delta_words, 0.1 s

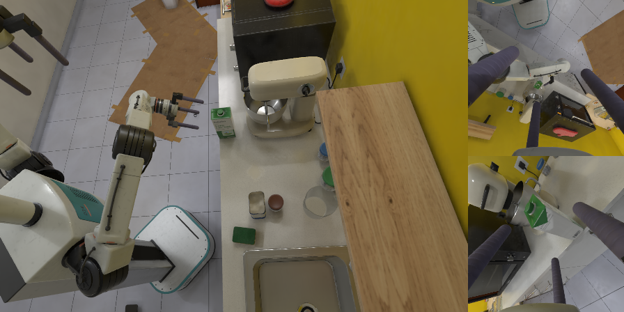R -286 908 602, 90 43 -4, -10 12 -99, 116. L -554 411 439, 0 100 0, -74 0 68, 116. Camera 2013, -12 91 39, 99 13 0

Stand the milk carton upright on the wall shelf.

R left 4 down 13 away 3 tipnear 2 ccw 1 tipright 1 L right 0 tipaway 0
